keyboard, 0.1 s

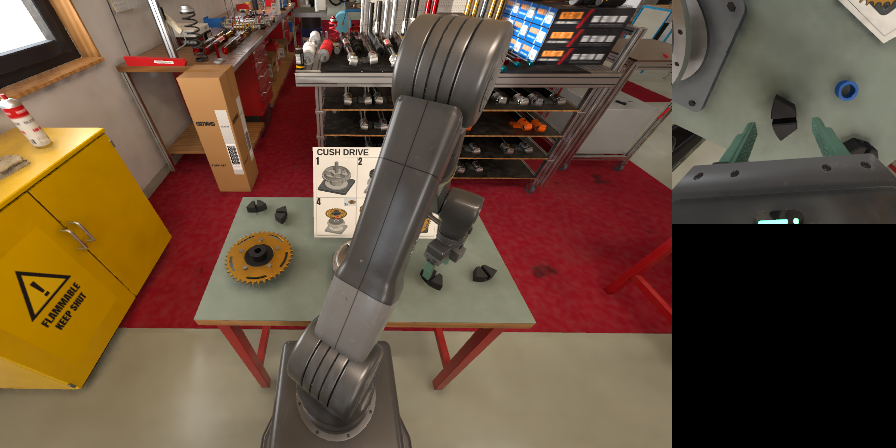R 285 627 452, 0 100 0, 79 0 62, 73. Base. Head 0 45. Camera 693, 0 71 71, 100 0 0

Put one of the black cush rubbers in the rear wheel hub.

> f7 s1 x14
